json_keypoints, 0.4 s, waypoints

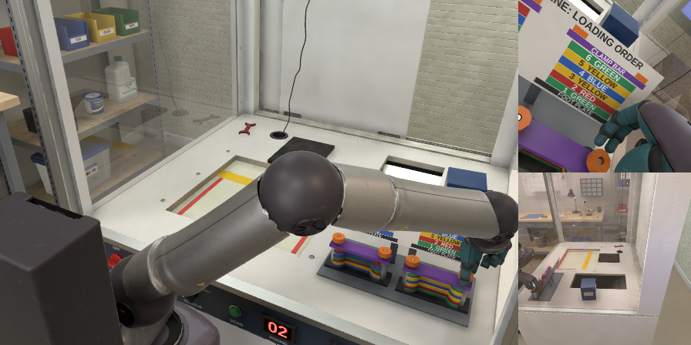R 454 -472 92, 0 0 -100, 100 -10 0, 31, tips 15 24 125, 24 70 125, 7 70 125, -10 40 66, -22 40 59. Base. Camera -337 -417 693, 78 40 -49, 46 -89 1
{"arm": {"points": [453.9, -471.8, 212.2, 428.3, -469.5, 92.2, 479.5, -474.5, 92.2], "thumb": [15.0, 23.6, 124.5], "index": [23.9, 69.7, 125.3], "middle": [6.5, 70.2, 125.1], "ring": [-9.6, 40.3, 65.7], "little": [-21.8, 39.6, 59.2]}, "base": [0.0, 0.0, 0.000]}

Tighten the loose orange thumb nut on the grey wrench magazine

{"arm": {"points": [454.0, -472.5, 212.1, 434.0, -470.1, 92.1, 473.9, -474.7, 92.1], "thumb": [15.0, 29.6, 124.5], "index": [23.9, 64.7, 125.3], "middle": [6.6, 65.2, 125.1], "ring": [-9.6, 40.4, 65.3], "little": [-21.6, 39.6, 59.3]}}
